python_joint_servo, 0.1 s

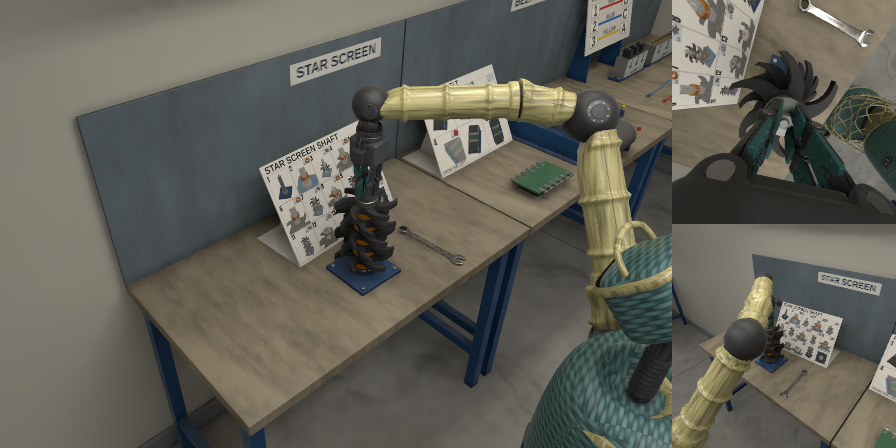R joints 157 29 30 86 144 86 123, 731 -285 273, 0 0 -100, -99 16 0, 14. Torso joints 330. Base. Camera 212 806 1062, 39 -70 -60, -87 -49 0
arm.servo_j([2.734, 0.509, 0.518, 1.509, 2.518, 1.497, 2.144])
arm.gripper.move(0.014)
torso.move(0.330)
base.move(0.000, 0.000, 0.000)

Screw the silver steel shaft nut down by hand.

arm.servo_j([2.771, 0.433, 0.407, 1.504, 2.615, 1.451, 2.549])
arm.gripper.move(0.000)
